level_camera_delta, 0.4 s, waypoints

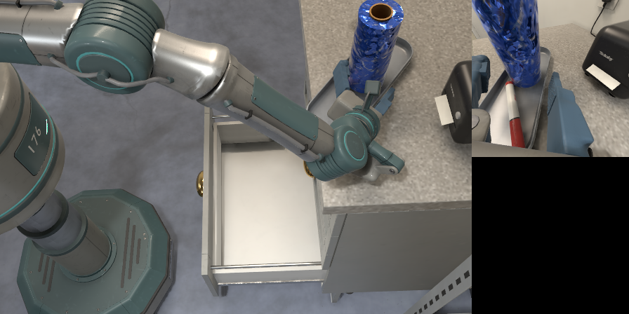R 228 786 560, 50 43 75, 76 21 -62, 90. Camera 1721, -7 87 48, 100 8 0

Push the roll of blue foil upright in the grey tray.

R507519514
